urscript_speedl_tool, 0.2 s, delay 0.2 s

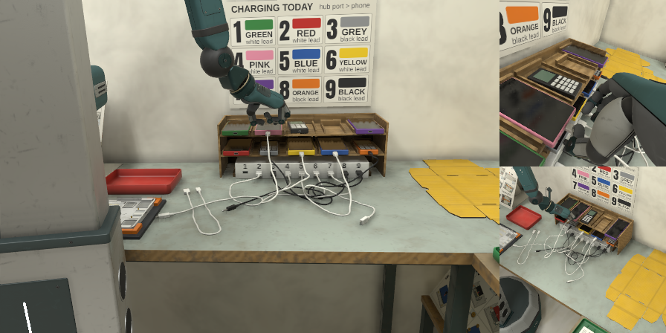R 43 207 1057, 1 88 48, 100 -1 0, 10, tips 17 29 107, 17 65 108, 6 43 74. Base. Camera 1178, -1 29 96, 100 3 0

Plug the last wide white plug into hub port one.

speedl(in_tool([0.060, 0.001, -0.106, 0.00, 0.00, 0.00]), a=5)
rq_move(227)
set_thumb([0.000, 0.000, 0.000])
set_index([0.000, 0.000, 0.000])
set_middle([0.000, 0.000, 0.000])
set_base([0.000, 0.000, 0.00])
